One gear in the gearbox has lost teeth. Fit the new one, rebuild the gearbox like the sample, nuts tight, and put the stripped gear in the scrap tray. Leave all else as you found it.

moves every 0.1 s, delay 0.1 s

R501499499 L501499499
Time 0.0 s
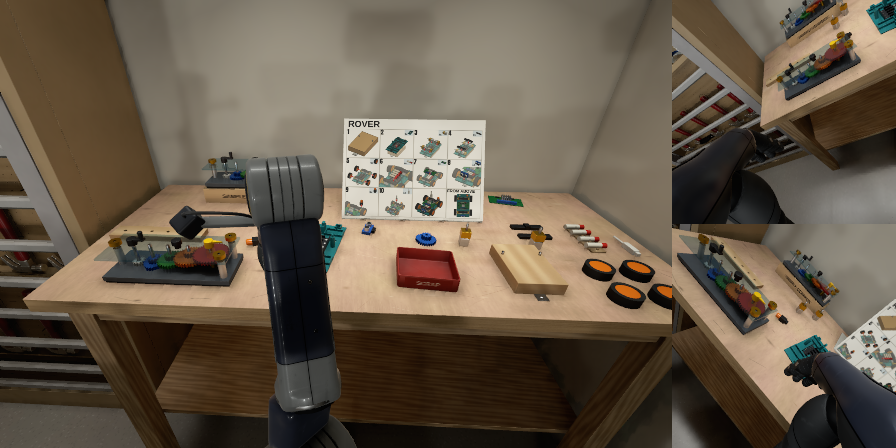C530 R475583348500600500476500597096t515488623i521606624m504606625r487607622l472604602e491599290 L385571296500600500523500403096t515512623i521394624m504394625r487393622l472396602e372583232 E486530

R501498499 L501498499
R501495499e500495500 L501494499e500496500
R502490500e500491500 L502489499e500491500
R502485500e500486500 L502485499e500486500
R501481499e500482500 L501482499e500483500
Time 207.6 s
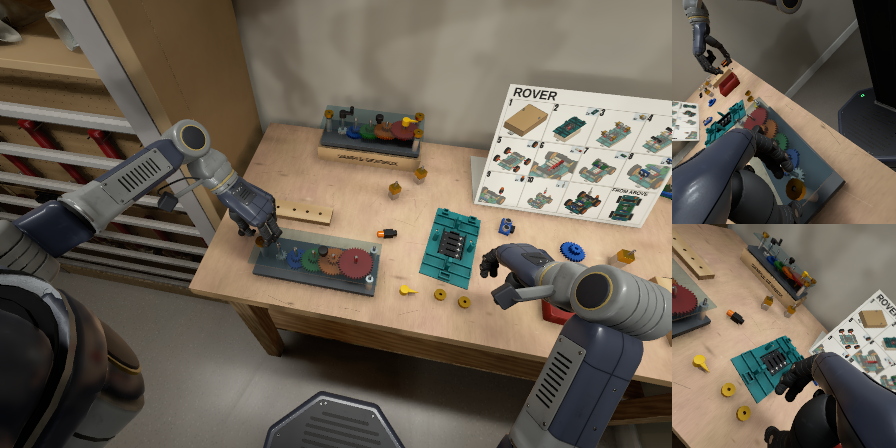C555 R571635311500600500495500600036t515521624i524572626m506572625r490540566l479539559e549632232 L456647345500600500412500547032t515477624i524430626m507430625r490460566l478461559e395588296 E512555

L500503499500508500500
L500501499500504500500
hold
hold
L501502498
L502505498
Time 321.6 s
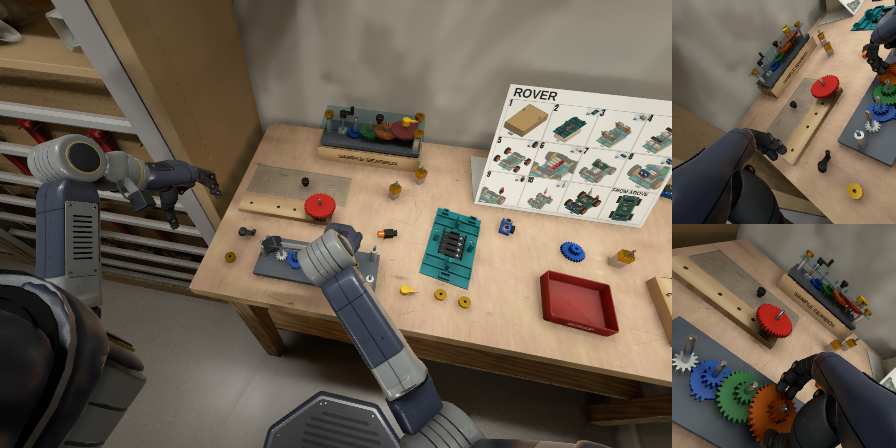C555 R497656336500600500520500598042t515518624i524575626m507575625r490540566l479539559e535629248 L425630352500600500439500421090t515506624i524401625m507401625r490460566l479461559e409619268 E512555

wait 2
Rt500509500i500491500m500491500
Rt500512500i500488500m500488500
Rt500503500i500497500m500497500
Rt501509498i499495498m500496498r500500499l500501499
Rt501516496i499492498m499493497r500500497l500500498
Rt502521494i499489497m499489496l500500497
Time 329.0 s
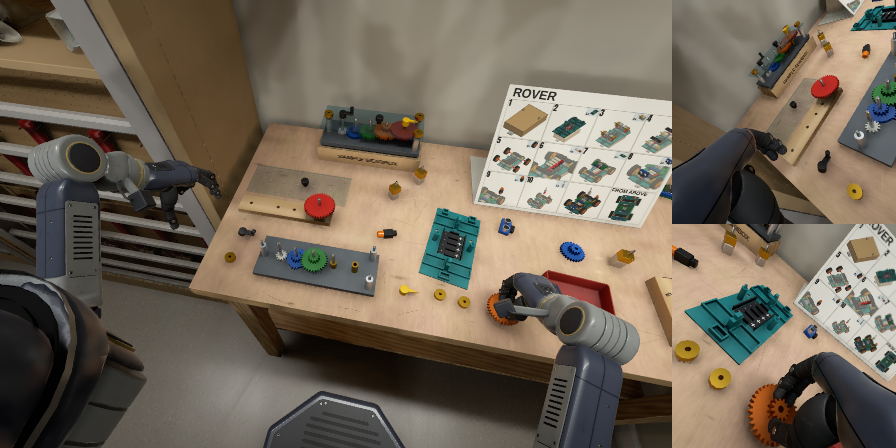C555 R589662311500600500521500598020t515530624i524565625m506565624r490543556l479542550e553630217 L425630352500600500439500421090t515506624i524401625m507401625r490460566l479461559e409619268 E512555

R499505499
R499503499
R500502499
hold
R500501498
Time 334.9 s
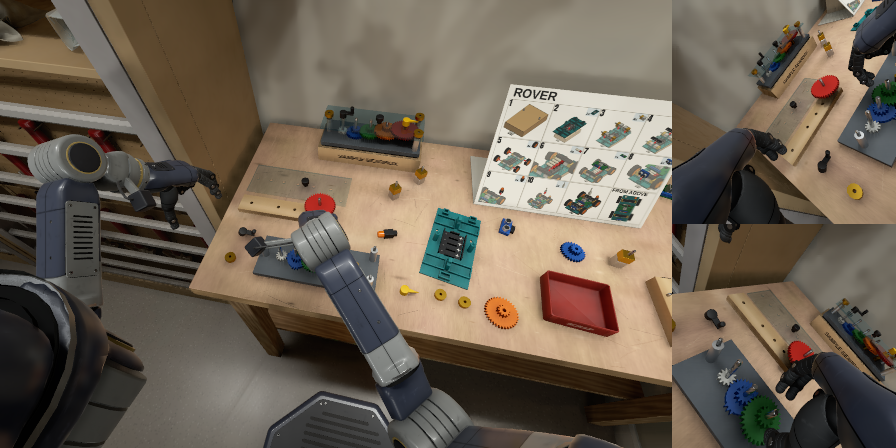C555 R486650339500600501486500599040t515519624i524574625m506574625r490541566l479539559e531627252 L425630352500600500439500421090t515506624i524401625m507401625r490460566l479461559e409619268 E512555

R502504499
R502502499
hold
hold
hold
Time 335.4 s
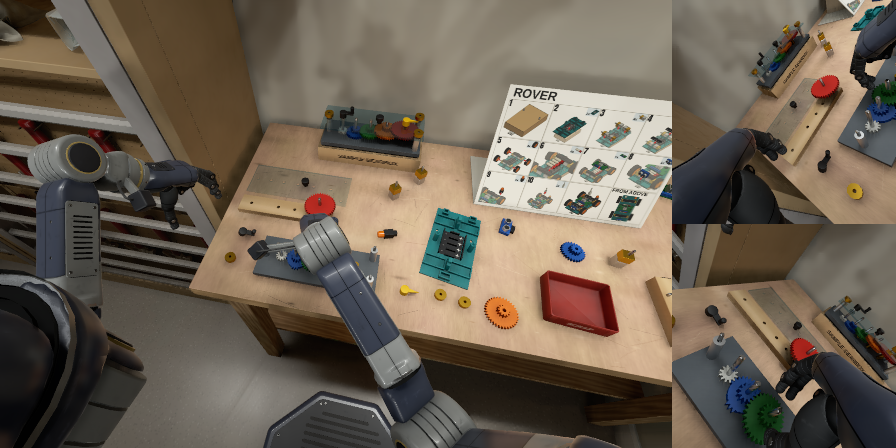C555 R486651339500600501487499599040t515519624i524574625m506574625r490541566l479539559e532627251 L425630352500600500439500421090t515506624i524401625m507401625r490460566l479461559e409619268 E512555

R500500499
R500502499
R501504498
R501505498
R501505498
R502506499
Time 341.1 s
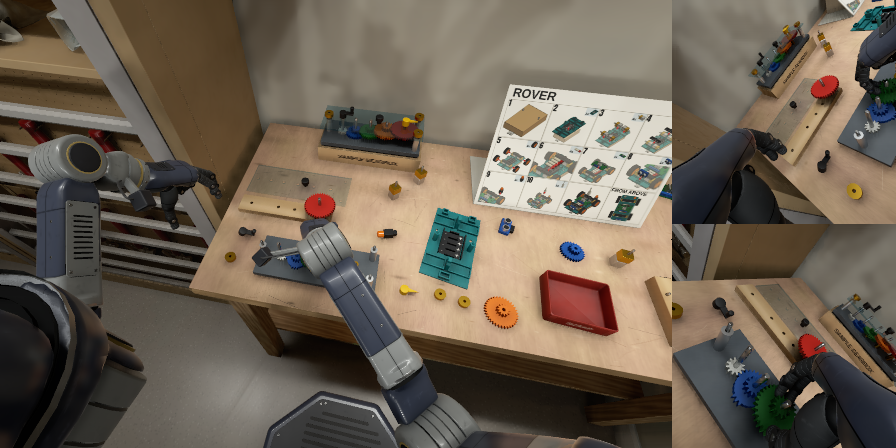C555 R486656339500600500483500599030t514523624i523568624m506568624r490543556l478542551e533628251 L425630353500600500439500421090t515506624i524401625m507401625r490460566l479461559e409619269 E512555

R500506500
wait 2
Rt503516496i500497500m500498499r500500501l500500501
Rt502509498i500501501m500502500r500500503
Rt501500500i500505501m500506501r500498508l500499504
Rt501497500i500507501m501507501r500499506l501498505
Ri501509502m501505502r500499503
R501506499t502498500i501510502r500500502l500499502
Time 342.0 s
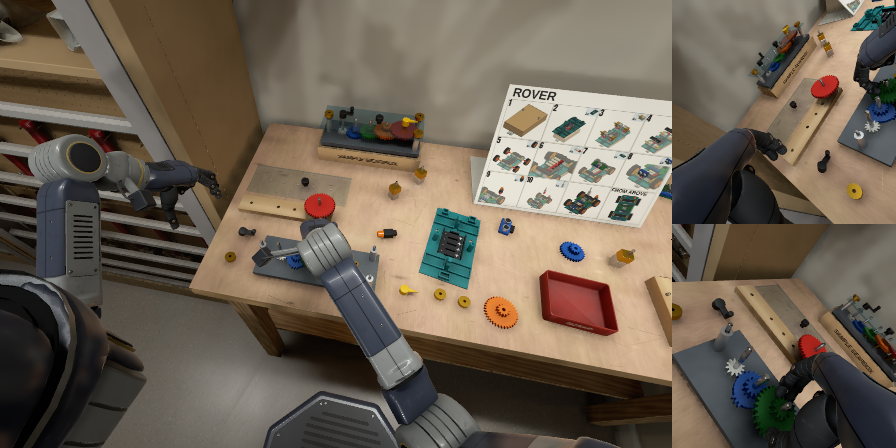C555 R486656339500600500483500599035t513520624i523568624m506573624r490541563l479540556e533628251 L425630353500600500439500421090t515506624i524401625m507401625r490460566l479461559e409619268 E512555

Ri501510502m500502501r500500502l500500502
Rt503499501i501510502r500500502l500500502
Ri501510502r500500502
Rt503499501r500499501l500500501
Ri501509501r500499501
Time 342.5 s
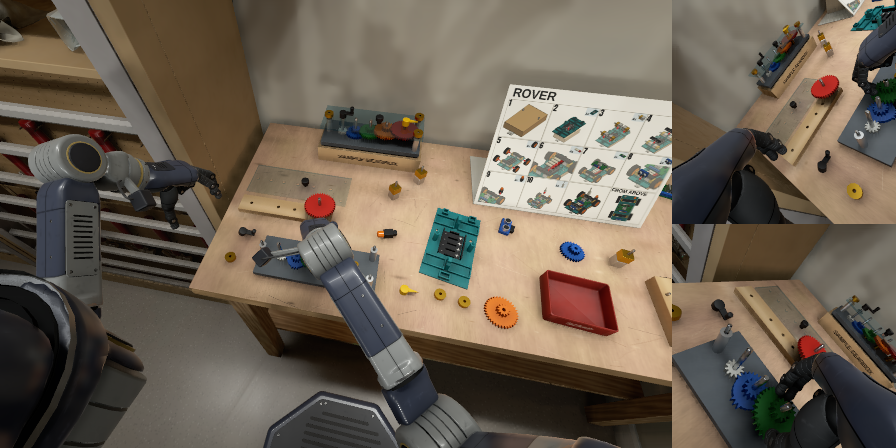C555 R486657339500600500483500599042t515519625i524577626m506575625r490541565l478540558e534628251 L425630353500600500439500421090t515506624i524401625m507401625r490460566l479461559e409619268 E512555

Rt500501500i500497499m500499500l500499501
Rt499501500i500495499
Ri499495499
Rt499505500i500496500m500496500
Rt499512500i500488500m500489500
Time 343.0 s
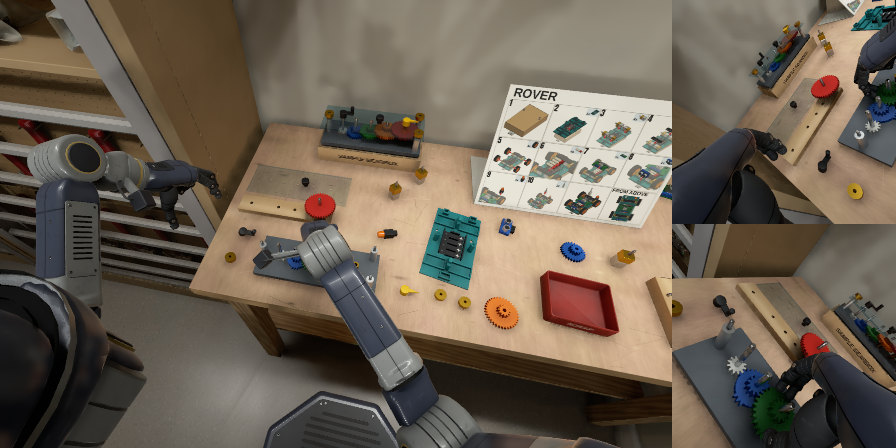C555 R486658339500600500483500599041t516519625i524575625m506574625r490540566l478539559e534628250 L425630352500600500439500421090t515506624i524401625m507401625r490460566l479461559e409619268 E512555

Rt500508500i500491500m500492500
R501500499t500507498i499496499m500496499r500500499l501500500
Rt501513496i499494498m500494497r500500497l501501498
Rt502520493i499491497m499490496
Rm499489497r500500497l501500497
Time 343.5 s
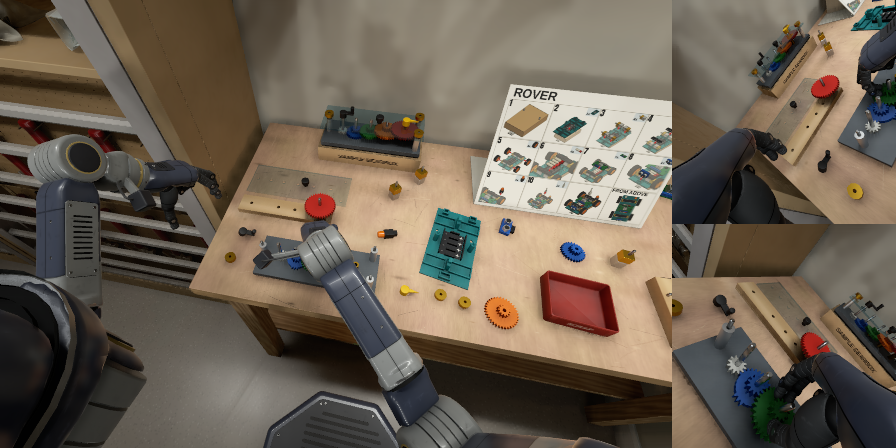C555 R486658339500600500483500599020t515531624i523565625m506566625r490540564l479540558e534628250 L425630352500600500439500421090t515506624i524401625m507401625r490460566l479461559e409619268 E512555

R500500499t501516495r500500497l500500498
Ri498491498r500500497l500500498
Rr500500497l500500498
Rr500500497l500501498
hold
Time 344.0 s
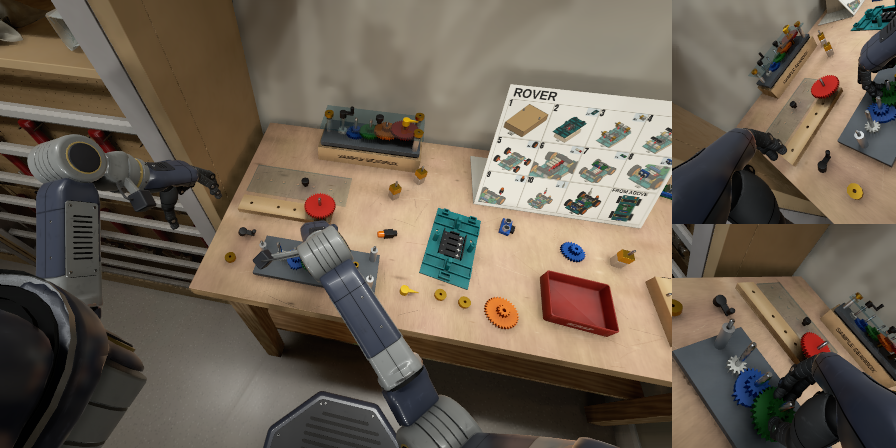C555 R486658339500600500483500599018t516531623i523565625m505564625r490540560l479540555e534628250 L425630352500600500439500421090t515506624i524401625m507401625r490460566l479461559e409619268 E512555

Rr500501498l500501498
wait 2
R501498499t500516495r500501498l500501498
R502496499
R501495499
R501494499r499502499
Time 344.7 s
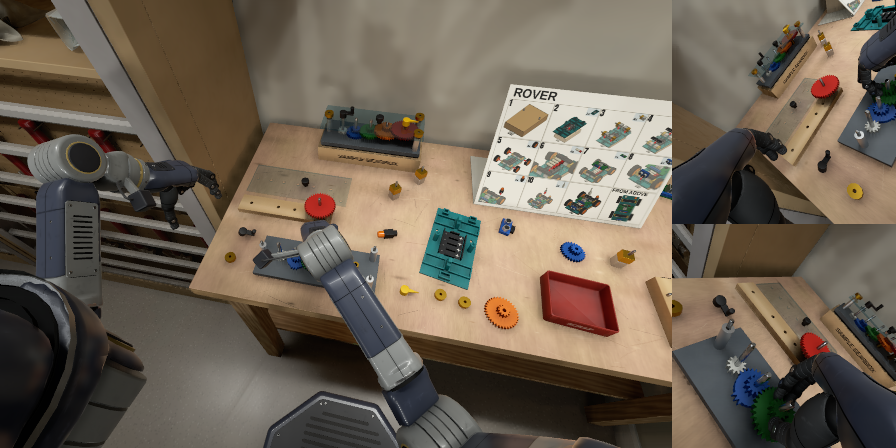C555 R486657339500600500483500599018t515531623i523565625m505564625r490541556l478542551e534628250 L425630352500600500439500421090t515506624i524401625m507401625r490460566l479461559e409619268 E512555

R501492499
R501491499
R501492500
R501492500
R500492499
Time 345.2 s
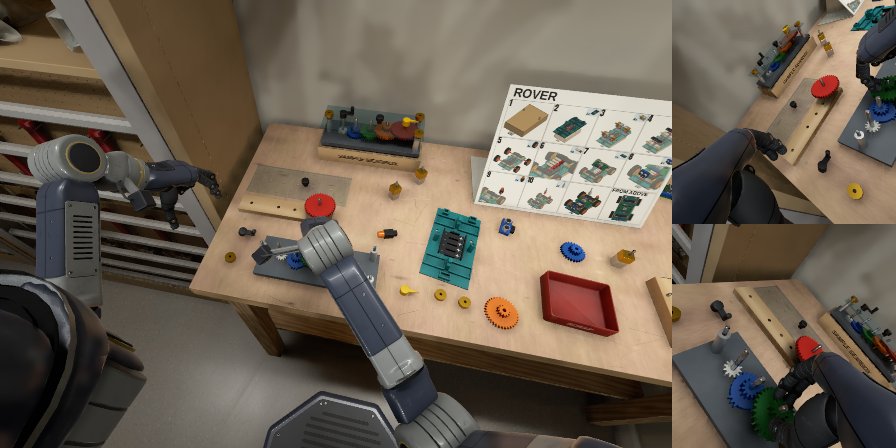C555 R486654339500600500483500599018t515531623i523564625m505564625r490543556l478542551e533627251 L425630352500600500439500421090t515506624i524401625m507401625r490460566l479461559e409619268 E512555

R500493499
R501492499
R501491498
R500491498
R500491499
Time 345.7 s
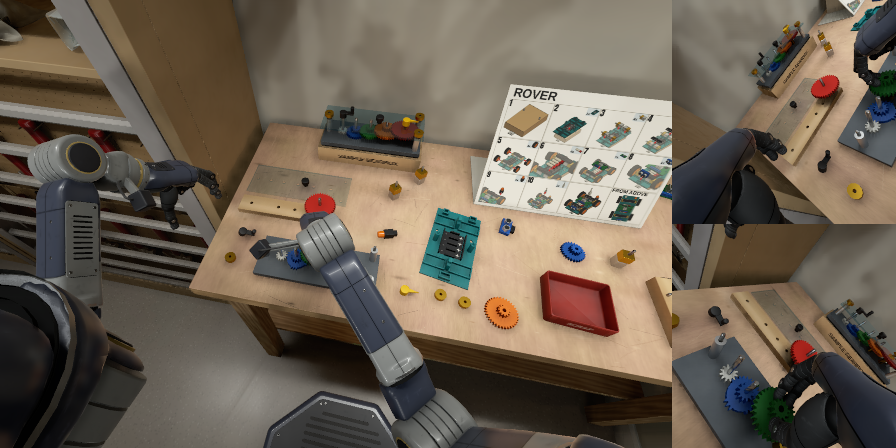C555 R486649339500600500483500599018t515531623i523564625m505564625r490543556l478542551e532627252 L425630352500600500439500421090t515506624i524401625m507401625r490460566l479461559e409619268 E512555

R500490499e494498501
R500490499
R500491499
R501492499
R501494499
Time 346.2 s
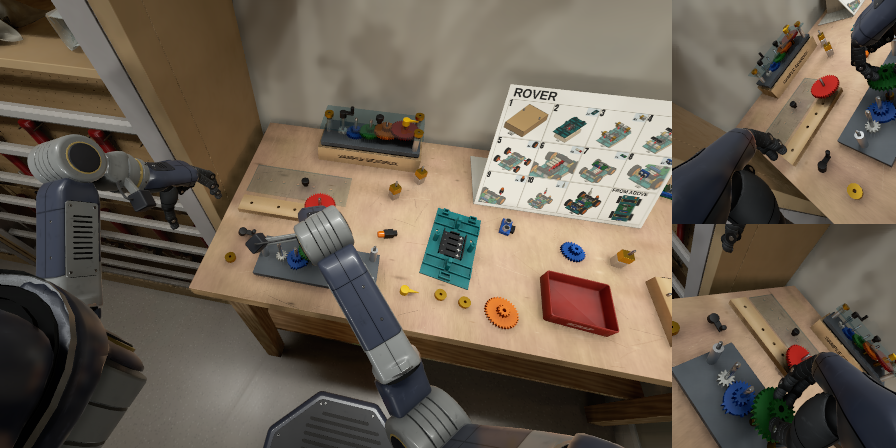C555 R486645339500600500483500599018t515531623i523564625m505564625r490543556l478542551e530626253 L425630352500600500439500421090t515506624i524401625m507401625r490460566l479461559e409619268 E512555

R501495499
hold
hold
hold
R506497498
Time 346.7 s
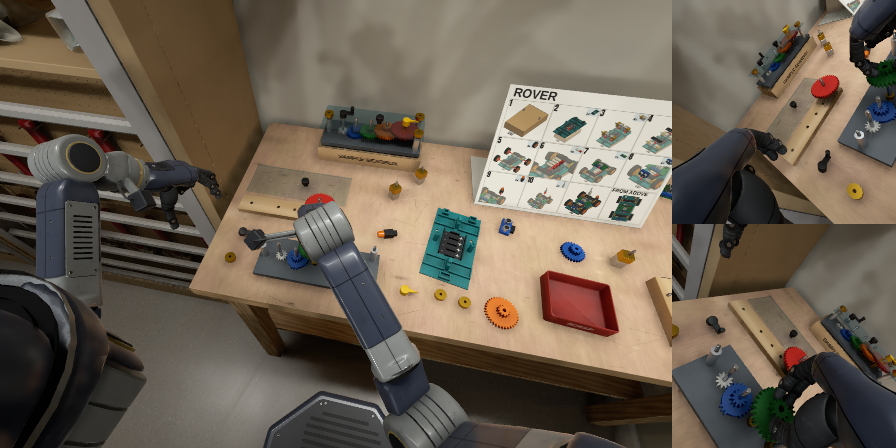C555 R486643339500600500483500599018t515531623i523564625m505564625r490543556l478542551e529626254 L425630352500600500439500421090t515506624i524401625m507401625r490460566l479461559e409619268 E512555

R512495498
R519494499t500515496i499491497m501492496
R527495498
R536497496
R542499496
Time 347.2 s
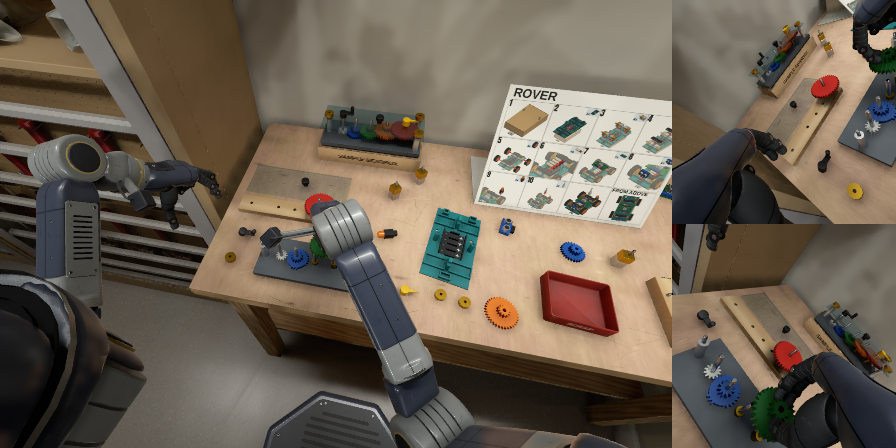C555 R496641338500600500483500599018t514531624i523563624m507564625r490543556l478542551e534628251 L425630352500600500439500421090t515506624i524401625m507401625r490460566l479461559e409619268 E512555

R543500496t502516495
R541500496
R541501496
R542501496
R542501497
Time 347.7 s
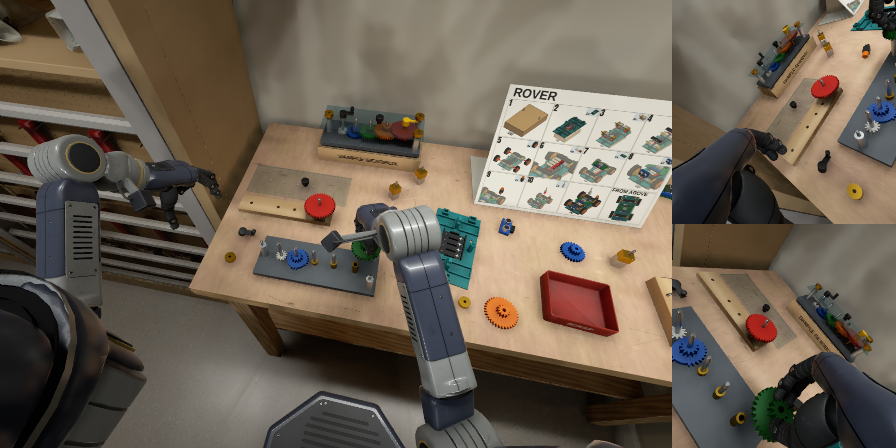C555 R519641337500600500483500599018t514531624i524563624m507564625r490543556l478542551e542630246 L425630352500600500439500421090t515506624i524401625m507401625r490460566l479461559e409619268 E512555

R541501497
R542501497
R542501498
R542501497t503516495
R542501496
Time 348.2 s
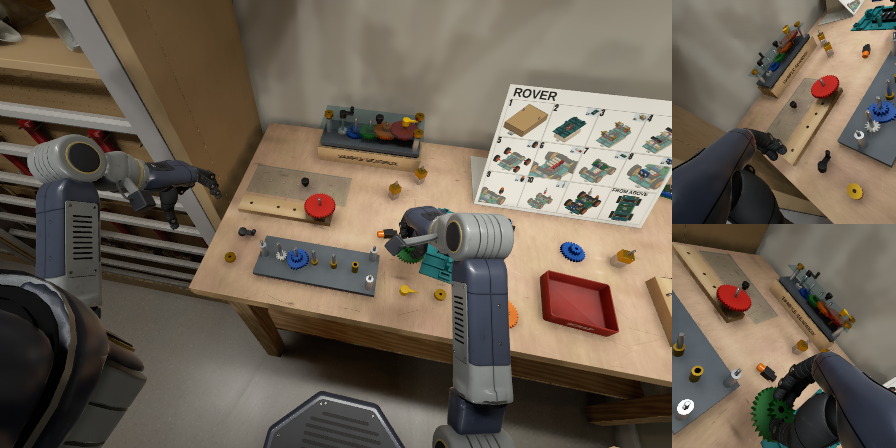C555 R542642336500600500483500599018t514531624i524563624m507564625r490543556l478542551e545631245 L425630352500600500439500421090t515506624i524401625m507401625r490460566l479461559e409619268 E512555

R542501496
R542501496e499498508
R542500496
R542500496
R540504496
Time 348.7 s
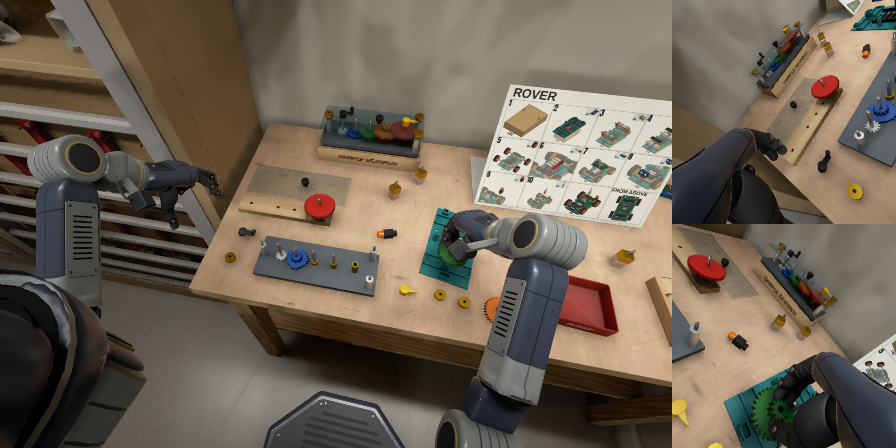C555 R565643334500600500483500599018t515531624i524563624m507563624r490543556l478542551e546630249 L425630352500600500439500421090t515506624i524401625m507401625r490460566l479461559e409619268 E512555

R537509496
R536512497
R535514498
R534515497
R532516497t503516495m499493498
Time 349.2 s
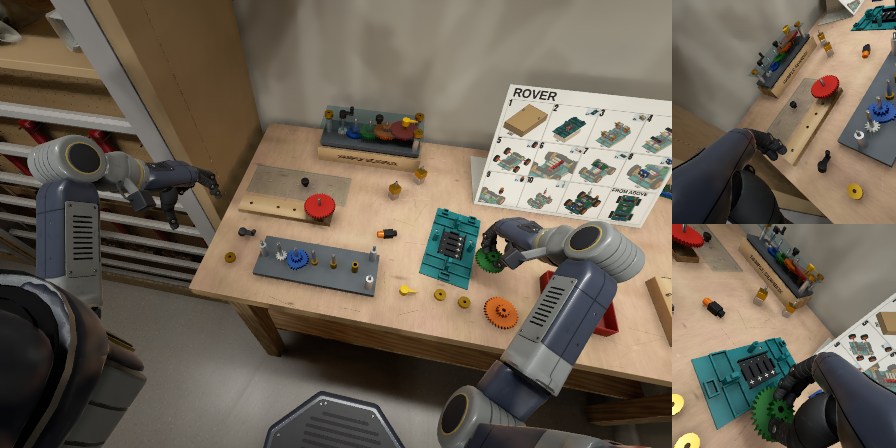C555 R586649333500600500483500599018t515531624i524563624m507563624r490543556l478542551e549629255 L425630352500600500439500421090t515506624i524401625m507401625r490460566l479461559e409619268 E512555

R525517498
R517517499
R510517499
R504516499
R501513499
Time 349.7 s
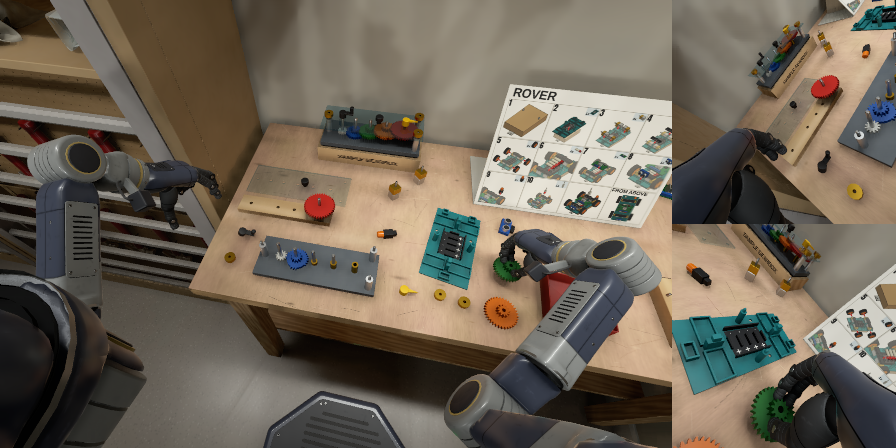C555 R596659333500600500483500599018t516531624i523564624m506563625r490543556l478542551e551629256 L425630352500600500439500421090t515506624i524401625m507401625r490460566l479461559e409619268 E512555

R500510499
R500508498
R500506498
R500504499
R500503499t501516495i498491497
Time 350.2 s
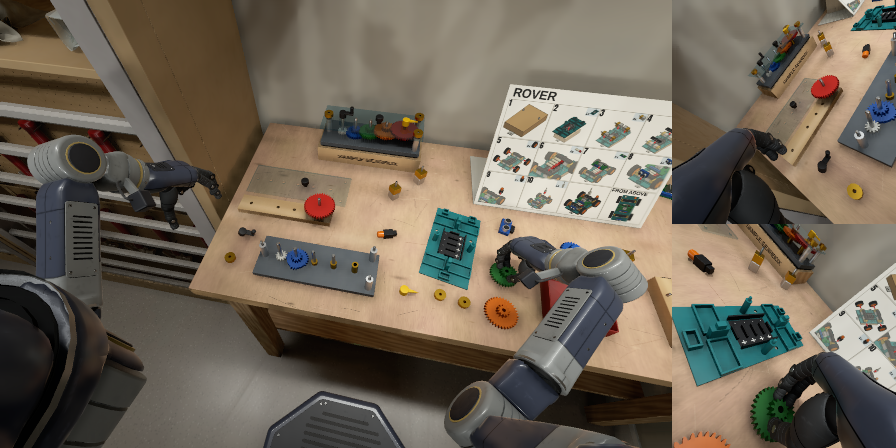C555 R596664332500600500483500599018t516531624i523564624m506563625r490543556l478542551e551629254 L425630352500600500439500421090t515506624i524401625m507401625r490460566l479461559e409619268 E512555

R500502499
hold
hold
Rt501512497i499493498m500495498
Rt500504499i500498499m500498499
Rt500499500i500501500m500501500
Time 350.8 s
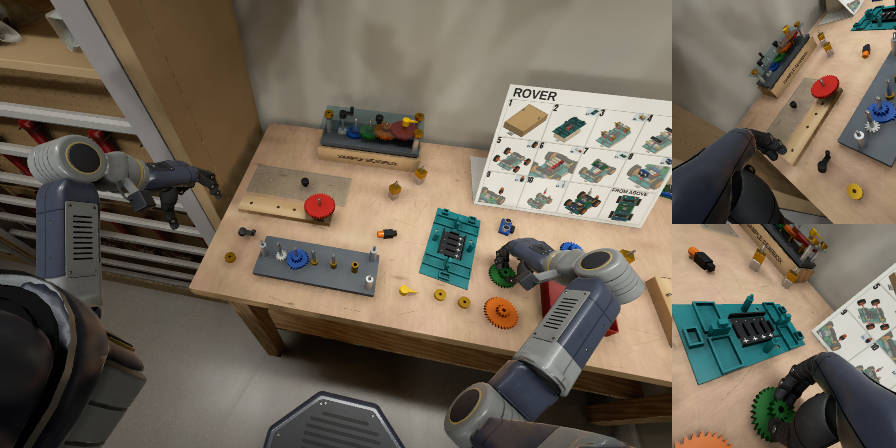C555 R596665332500600500483500599018t515530624i523564624m506563625r490543556l478542551e551629254 L425630352500600500439500421090t515506624i524401625m507401625r490460566l479461559e409619268 E512555

Rt500498500i500502500m500502500
R500499499t500497500i500503500m500503500
Rt500496500i500504500m500504500
Rt500491500i500510501m500510500r500498504l500498504
Ri500507501m501508500r500499504l500499503
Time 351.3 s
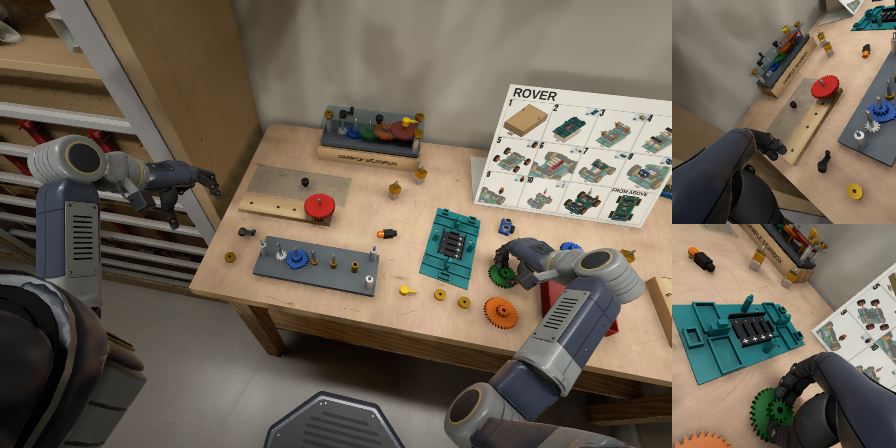C555 R596665332500600500483500599027t515526624i523568625m506568625r490543556l478542551e551629254 L425630352500600500439500421090t515506624i524401625m507401625r490460566l479461559e409619268 E512555

Rt500495500r500498507l501498506
Rl501500503
Rr500500504l500500503
Rr500500502l500500502
Rr500500502
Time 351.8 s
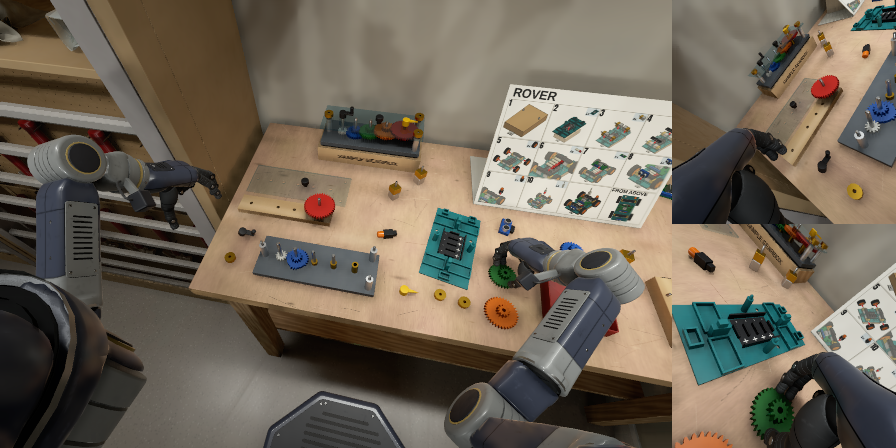C555 R596665332500600500483500599040t515519624i523574625m506575625r490541564l478540558e551629254 L425630352500600500439500421090t515506624i524401625m507401625r490460566l479461559e409619268 E512555

Ri501500500
Rr500500502l500500501
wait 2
R500495499l501499501
R500491499
R500487499
R498485499
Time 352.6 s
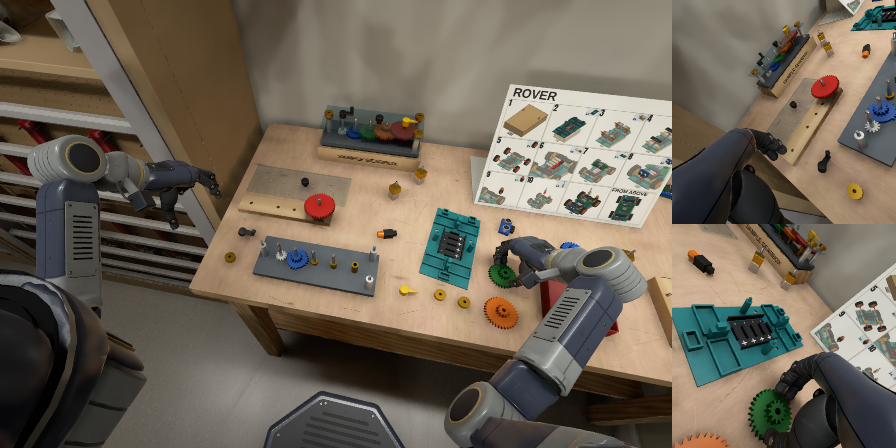C555 R596662332500600500483500599040t515519624i524574626m506575625r490541566l479539560e551629255 L425630352500600500439500421090t515506624i524401625m507401625r490460566l479461559e409619268 E512555

R491482499500501500500e495500502
R481479499500502500500
R471477500500504500500
R464477501500505500500
R462477501500505500500
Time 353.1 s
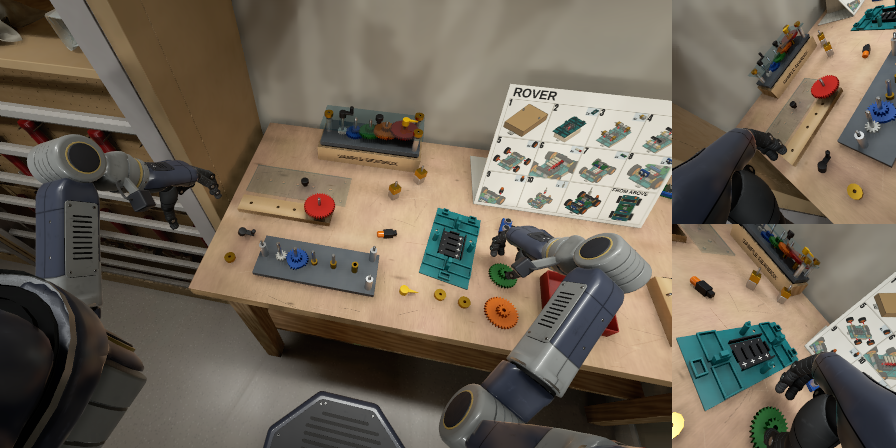C555 R586651333501600500488500599040t515519624i524574626m506575625r490541566l479539560e548630251 L425630352500600500439500421090t515506624i524401625m507401625r490460566l479461559e409619268 E512555

R462479502500505500500
R461485502500504501500
R459492501500502501500
R457497501
R456499502
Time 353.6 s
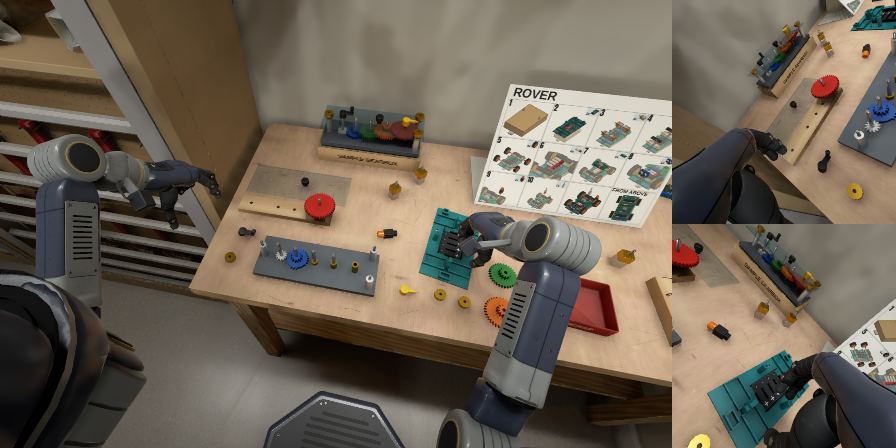C555 R563643334500600500495500600040t515519624i524574626m506575625r490541566l479539560e546631245 L425630352500600500439500421090t515506624i524401625m507401625r490460566l479461559e409619268 E512555

R455499503
R456499502
R456499501
R455498501
R456499501
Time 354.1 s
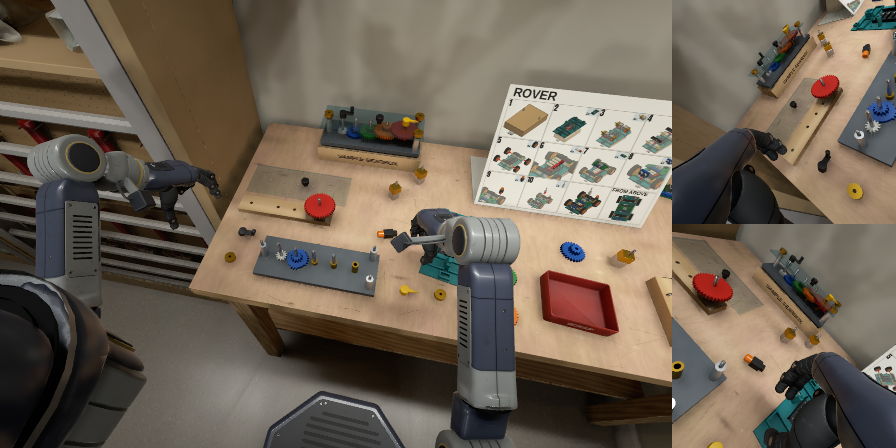C555 R538642336500600500495500600040t515519624i524574626m506575625r490541566l479539560e545631244 L425630352500600500439500421090t515506624i524401625m507401625r490460566l479461559e409619268 E512555

R456500502
R456499502e486496508
R456498502
R456498501
R457498501
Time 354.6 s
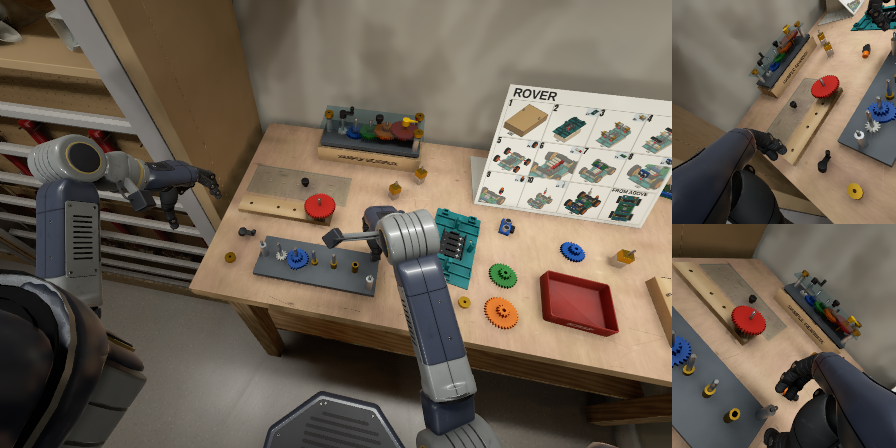C555 R513642337500600500495500600040t515519624i524574626m506575625r490541566l479539560e538629248 L425630352500600500439500421090t515506624i524401625m507401625r490460566l479461559e409619268 E512555

R456499502
R455499502
R455499501
R458501501
R465505502
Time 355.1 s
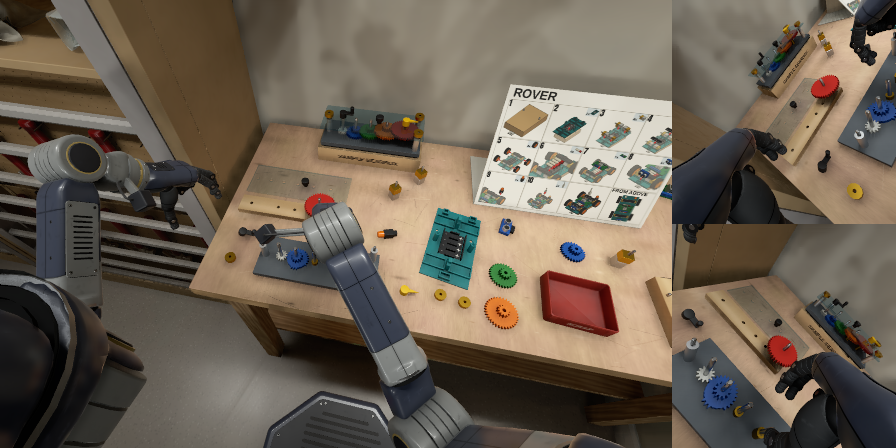C555 R487642339500600500495500600040t515519624i524574626m506575625r490541566l479539560e528625254 L425630352500600500439500421090t515506624i524401625m507401625r490460566l479461559e409619268 E512555

R474509502
R483511502
R489511502
R495513500
R499514498
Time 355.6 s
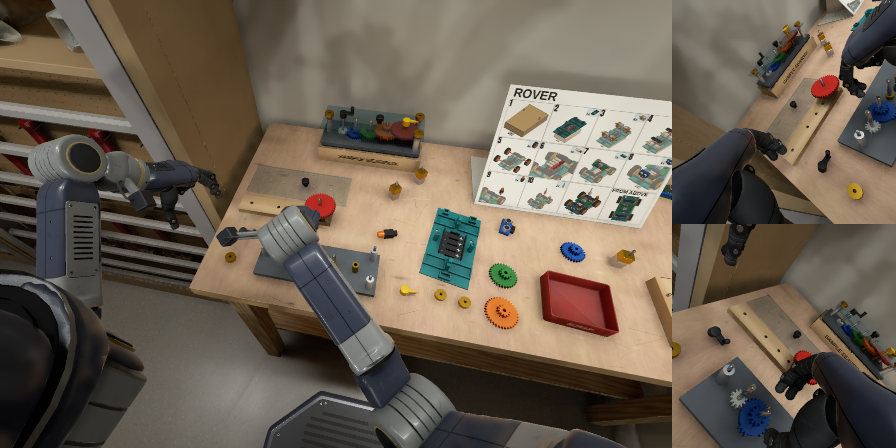C555 R476648340500600500495500600040t515519624i524574626m506575625r490541566l479539560e525623256 L425630352500600500439500421090t515506624i524401625m507401625r490460566l479461559e409619268 E512555

R501514498
R501512499
R501509500
R501507499
hold
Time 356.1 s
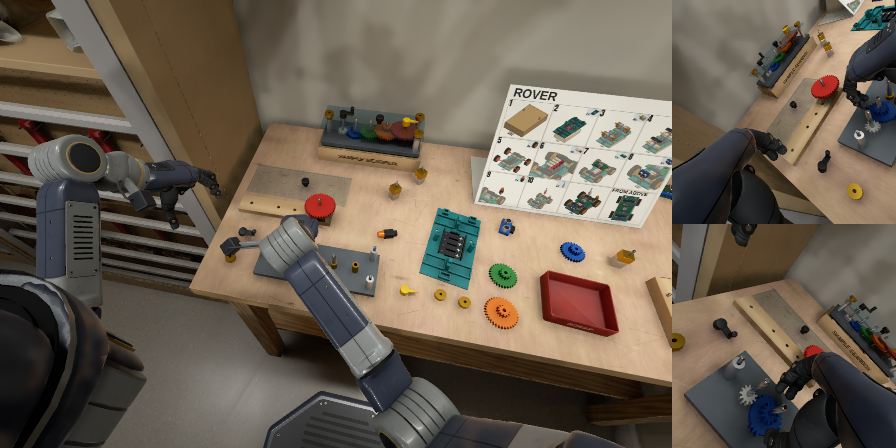C555 R476655340500600500494500600040t515519624i524574626m506575625r490541566l479539560e526624255 L425630352500600500439500421090t515506624i524401625m507401625r490460566l479461559e409619268 E512555

hold
hold
R501501499
R501502500500501500500
R501504500
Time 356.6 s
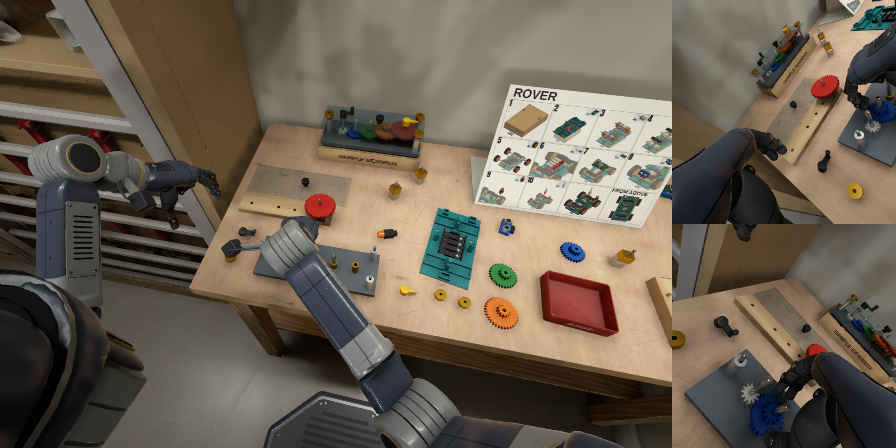C555 R476656340500600500495500600040t515519624i524574626m506575625r490541566l479539560e526624255 L425630352500600500439500421090t515506624i524401625m507401625r490460566l479461559e409619268 E512555

R501505499500501500500
R501505499500501500500
R501505499500501500500
R501505500
R501505500501501500500
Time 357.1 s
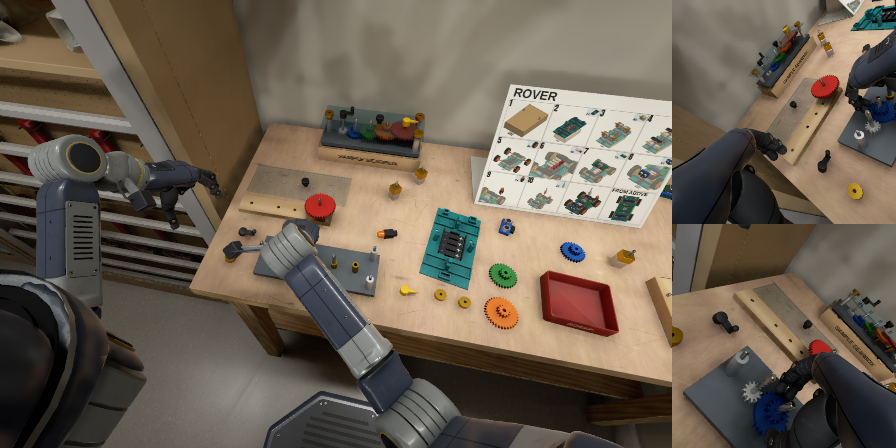C555 R476659341500600500497500600040t515519624i524574626m506575625r490541566l479539560e527624255 L425630352500600500439500421090t515506624i524401625m507401625r490460566l479461559e409619268 E512555

R501504499
R500503498500501500500
hold
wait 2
Rt500509500i500491500m500492500
Rt500512500i500488500m500489500
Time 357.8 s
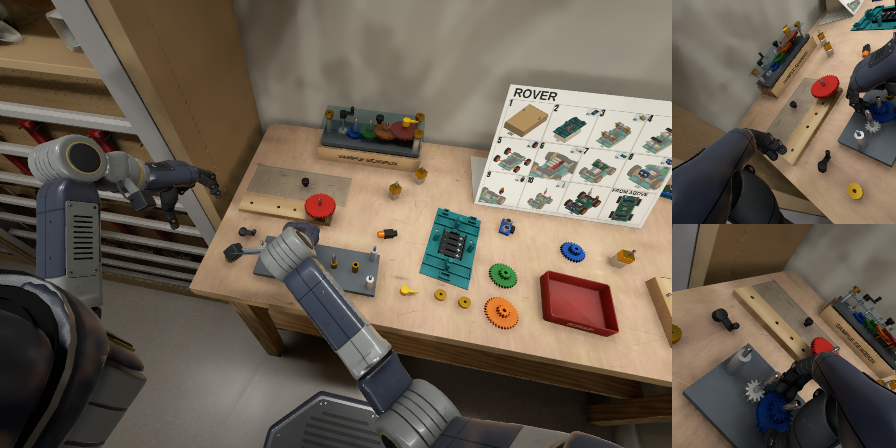C555 R476661341500600500498500600040t515519624i524574626m506574625r490541566l479539560e527624255 L425630352500600500439500421090t515506624i524401625m507401625r490460566l479461559e409619268 E512555

Rt500502500i499499500m500499500
Rt501508498i499496499m500497499r500500498l500500499
Rt501516496i499492498m499493498r500500497l500500497
Rt502521494i499488497m499489497r500500497l501500497
Rr500500497
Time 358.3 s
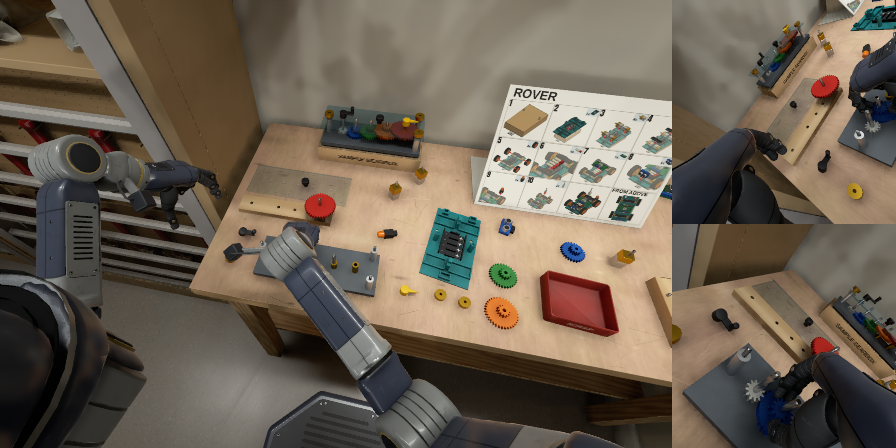C555 R476661341500600500498500600019t515531624i524564625m506565624r490540564l479539558e527624255 L425630352500600500439500421090t515506624i524401625m507401625r490460566l479461559e409619268 E512555

Rt502518494i498490497r500500497l501501497
hold
Rr500500497l500500498
Rr500501497l500500498
hold
Rr500501497l500501498
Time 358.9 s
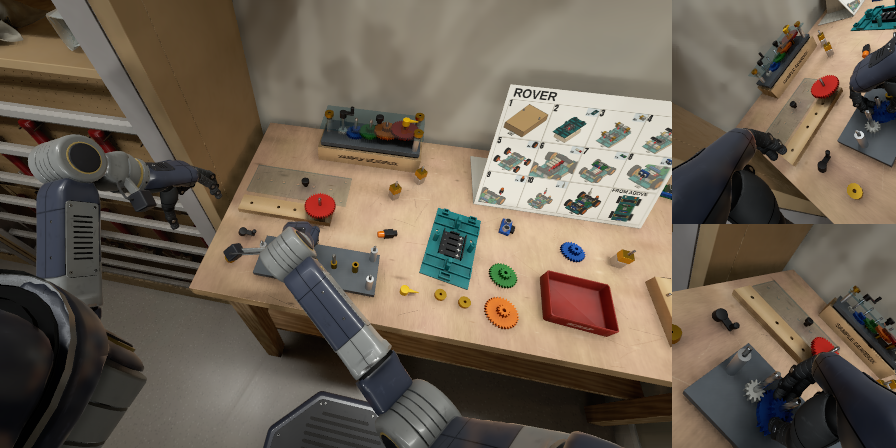C555 R476661341500600500498500600018t515531624i523564625m506564624r490541559l479540554e527624255 L425630352500600500439500421090t515506624i524401625m507401625r490460566l479461559e409619268 E512555

hold
hold
R501498499r500501499l500501499
R501497499
R501496499
R501494499
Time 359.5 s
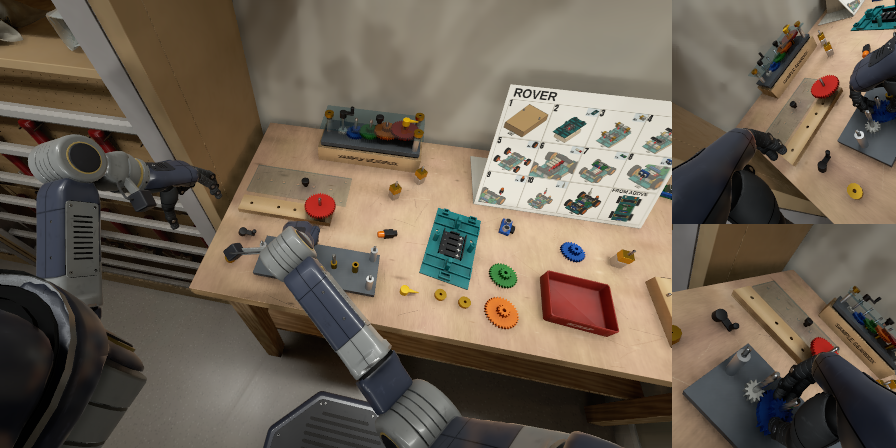C555 R476660341500600500498500600018t515531624i523564625m506564624r490542557l478541551e527624255 L425630352500600500439500421090t515506624i524401625m507401625r490460566l479461559e409619268 E512555

R500493499
R500492499
R501491499e495498499
R501491499
R501490499
